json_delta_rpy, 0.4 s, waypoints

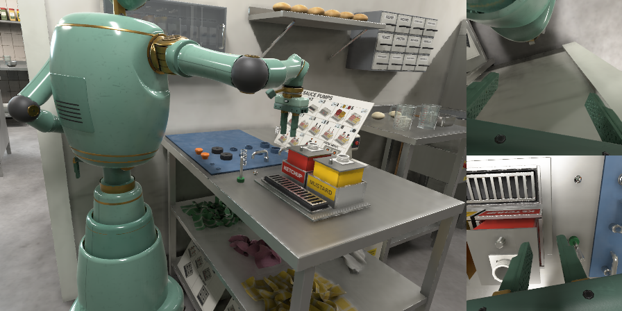R 273 -554 1017, 0 -1 -100, 33 94 -1, 32. L 70 262 711, 1 2 -100, -53 85 1, 110. Base. Camera -723 -926 1271, 82 48 -32, 52 -85 5

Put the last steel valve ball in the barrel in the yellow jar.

{"right": {"position": {"x": -17.8, "y": 81.3, "z": -53.4}, "rotation": {"roll": 0.5, "pitch": 0.0, "yaw": -10.0}}, "left": {"position": {"x": 0.1, "y": 0.1, "z": -0.1}}, "base": {"forward": 0.1, "left": 0.1, "turn_left": 0.0}}
